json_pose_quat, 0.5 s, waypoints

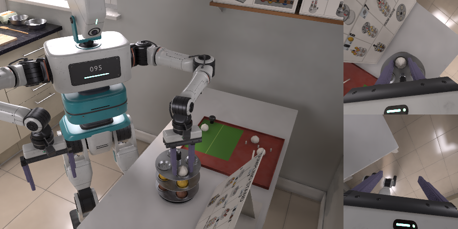R 408 -251 938, 0 0 -100, 1 -100 0, 128. L 564 181 945, 14 -2 -99, -17 -99 0, 51. Base. Camera 1292 -236 1758, -74 37 -56, 44 90 2
{"right": {"position": [0.408, -0.251, 0.938], "rotation": [0.000, -1.000, -0.004, 0.001], "gripper": 0.128}, "left": {"position": [0.564, 0.181, 0.945], "rotation": [0.007, 0.994, -0.085, 0.069], "gripper": 0.051}, "base": [0.000, 0.000, 0.000]}

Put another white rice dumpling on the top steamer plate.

{"left": {"position": [0.565, 0.182, 0.955]}}
